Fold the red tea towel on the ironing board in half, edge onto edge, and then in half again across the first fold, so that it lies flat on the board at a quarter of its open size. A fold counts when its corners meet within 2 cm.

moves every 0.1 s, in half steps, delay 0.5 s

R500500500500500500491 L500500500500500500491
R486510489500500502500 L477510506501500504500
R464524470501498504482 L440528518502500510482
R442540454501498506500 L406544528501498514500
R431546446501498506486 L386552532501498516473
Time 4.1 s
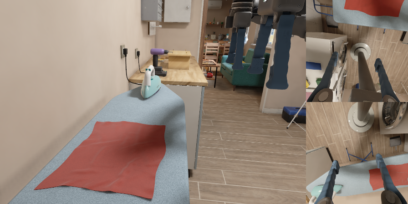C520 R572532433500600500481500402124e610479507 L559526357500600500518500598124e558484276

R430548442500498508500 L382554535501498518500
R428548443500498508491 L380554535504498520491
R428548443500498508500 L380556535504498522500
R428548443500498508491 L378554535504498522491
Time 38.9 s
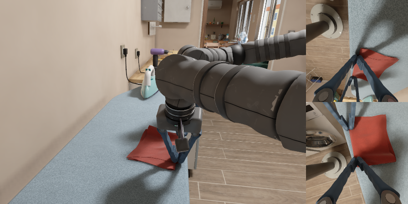C520 R525585402488591461404499528000e592529486 L519585372507594533403500523000e556518278

L492524491
L499522496
L504514497
L506508499500498500500
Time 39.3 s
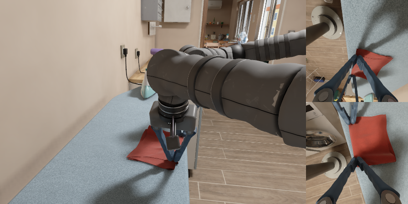C520 R525585402488591461404499528000e592529486 L515583369509594534403500526000e556516278

L509504496500494500500
L513502495500490500500
L513502495
hold
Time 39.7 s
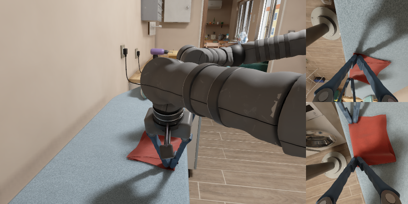C520 R525585402488591461404499528000e592529486 L513586367509594534404500526000e556517278

L504504499500498498500
hold
hold
hold
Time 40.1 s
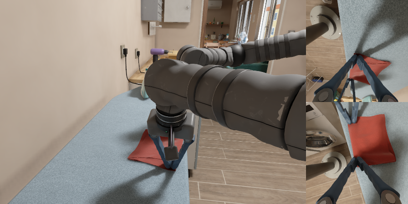C520 R525585402488591461404499528000e592529486 L515586367507594534403499523000e557518276

L508502498500494500500
L516502497500490500500
L518502497500488500500
L516502497
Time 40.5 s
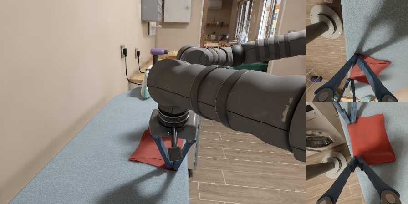C520 R525585402488591461404499528000e592529486 L515586367507594534402500522000e557518276

R500496500 L510498498
R500488500 L504492497
R498470500 L500476498
R494456503502500500512 L493458497500502500512
R481448508 L481446497500506500500
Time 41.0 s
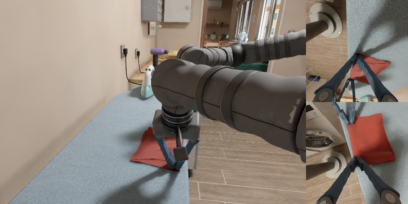C520 R525585402488591461404499528000e592529486 L517586366506594534402500518000e558518274

R466450515500500500540 L465442499498510500540
R442454525 L442442503498516498500
R427462534 L426444506498518498500
R440472528 L440458505
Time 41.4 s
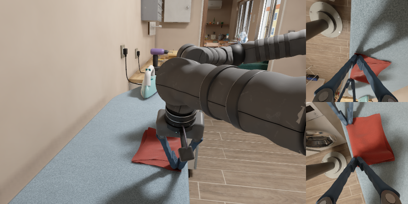C520 R525583402488591461404499528000e592528486 L518585366505594534401500516000e559518273

R465486517 L464476503500508500500
R487494507
hold
hold
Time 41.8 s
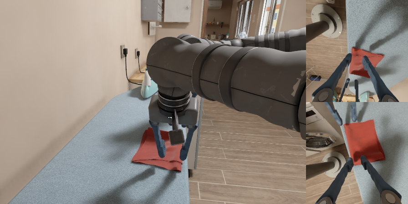C520 R521575404488591461404499528039e590522485 L513576365507594533402500521040e557513275

hold
R479514488500498500500 L497478486501500504511
R463526479 L493456475500500508520
R459538475502498498500 L489438463500500510500
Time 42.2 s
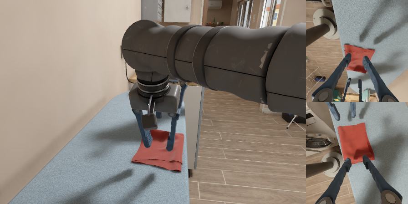C520 R513571407488591461404500528040e588519483 L505571366510594533404501527040e553510281

R468542482 L491436463500500510518
R482542493500500500500 L491440465500500510500
R492542500e502530489 L492448469500500508503
R499538506 L494458477499500506500
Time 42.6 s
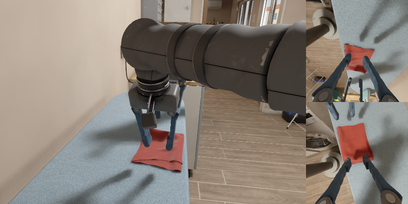C520 R512572407488591461404499528040e587519482 L505571366509594533404500527040e553510281

R502534510 L495470485499500504500
R502524512
R502514510 L499492494
R501500506
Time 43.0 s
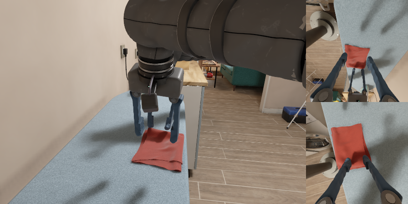C520 R507578404490592461404500527040e584521474 L504561360504594533404494527067e556505276

R501482504
R503458504
R505438505500500500504
R512426510502500502500
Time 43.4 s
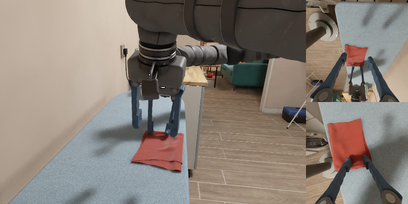C520 R507584406489591461404500527040e585525474 L503555357500595532404491527070e557502274

R519422515504500501515
R531420525507500503500
R543416533509500504529
R553410543512500508500
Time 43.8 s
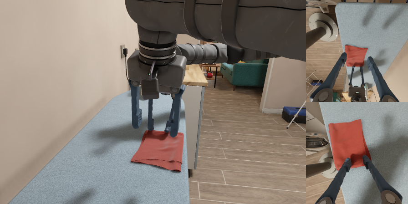C520 R507581406489591461404500527040e585524476 L503554357500595532404491527070e558502273

R560412548512500510500
R546436536509500506500
R526466521
hold
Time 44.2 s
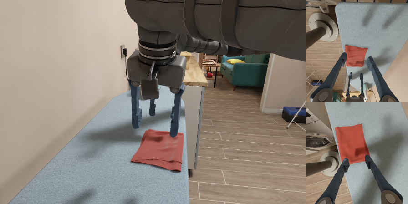C520 R510568409487592463404498527060e586517480 L503554357500595532404491527070e558502273

hold
hold
hold
hold
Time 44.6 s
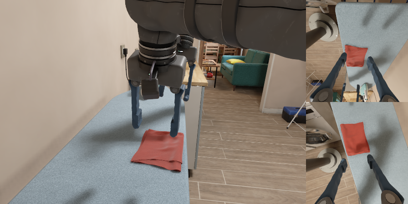C520 R519555416482593469404491527070e591508491 L503554357500595532404491527070e557502273

hold
hold
hold
hold
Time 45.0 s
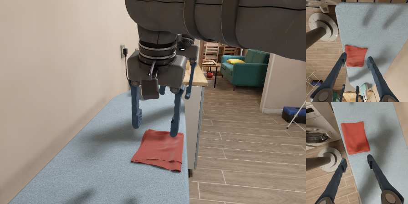C520 R519555416483594469404491527070e592507492 L503554357500595532404491527070e558502273

hold
hold
hold
hold
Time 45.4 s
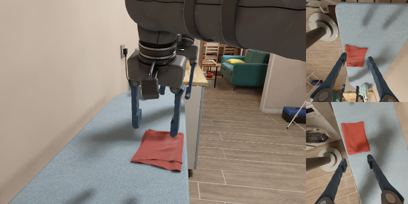C520 R519555416483594469404491527070e592507491 L503554357500595532404491527070e557502273

hold
hold
hold
hold
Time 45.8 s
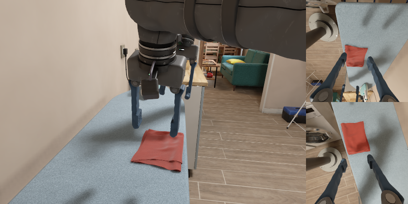C520 R519555416483594469404491527070e592507491 L503554357500595532404491527070e557502273

done
